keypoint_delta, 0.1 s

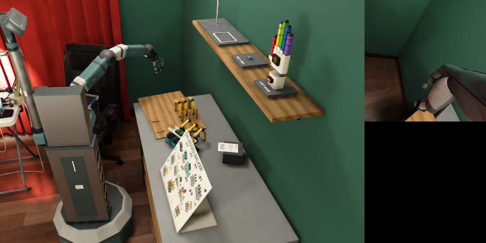R -172 1079 2174, 0 100 0, 63 0 78, 20, tips 15 22 124, 15 72 126, 6 43 74. Base. Camera 1258, 0 58 81, 100 0 0

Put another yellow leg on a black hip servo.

R521504455497499502501499499t500500500i500500500m500500500 B500500500
